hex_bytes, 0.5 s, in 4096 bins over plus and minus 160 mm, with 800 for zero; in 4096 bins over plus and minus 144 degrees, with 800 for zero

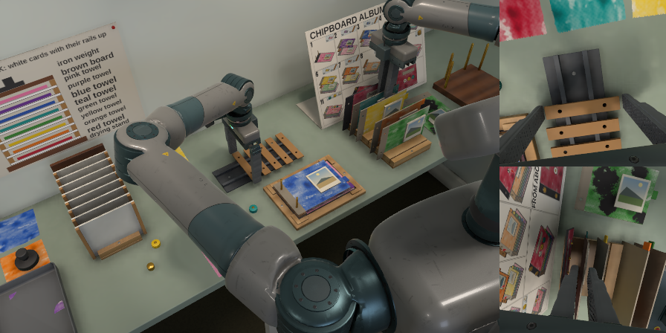R 331 840 1054, -1 100 -1, 51 0 -86, 16. L -80 942 890, 0 100 0, -50 0 87, 128. Camera 966, -5 73 68, 100 7 0

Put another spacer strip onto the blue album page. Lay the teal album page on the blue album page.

80180880A8018047FFFFB7F98008028028028001D5
